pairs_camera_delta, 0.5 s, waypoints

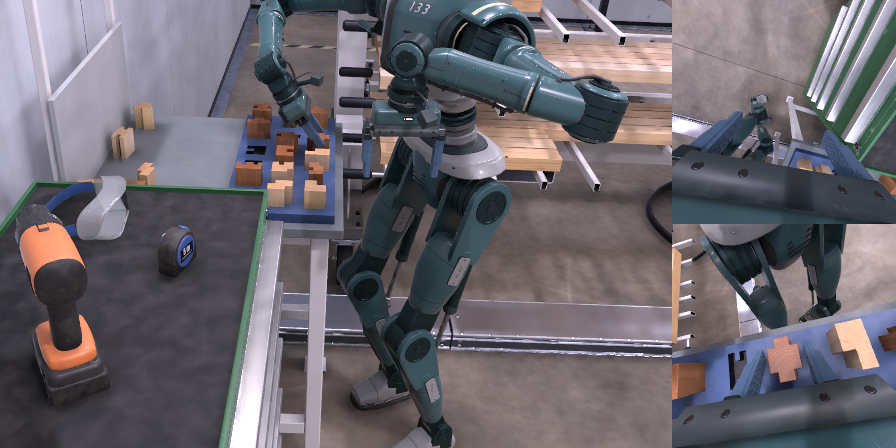R -41 -213 1815, 54 72 44, -1 52 -85, 51. L 114 -97 1310, -5 85 52, -100 0 -9, 110. Base. Camera 825, 4 -85 -52

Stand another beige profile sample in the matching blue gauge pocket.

R: position x=-65 y=-55 z=-2 rotation rx=+0.0 ry=-4.6 rz=+7.5 grip=+6 | L: position x=+0 y=+0 z=+0
